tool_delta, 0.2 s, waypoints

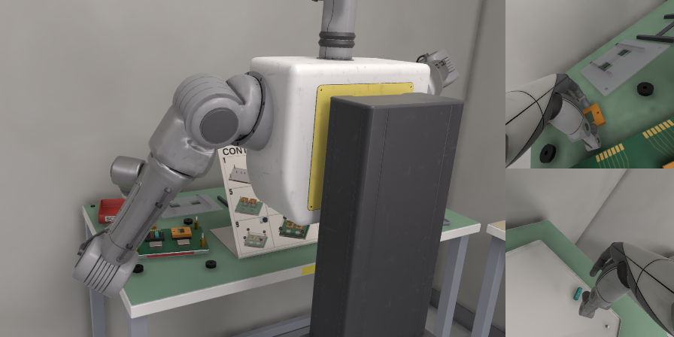R 463 509 1680, 0 100 0, 77 0 64, 19, tips 16 26 122, 17 75 123, 7 47 80, -11 44 71. L -283 578 1278, 17 98 6, 25 1 -97, 22, tips 15 -24 122, 18 -76 124, 7 -48 68, -11 -46 60. Base. Camera 589, 1 30 96, 100 -4 0

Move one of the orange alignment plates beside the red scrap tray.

R500500500500500500501t500499500i500500500m500500499r500500499 L501501501500500500485t500497499i500503499m500500500r500500500 B500500500
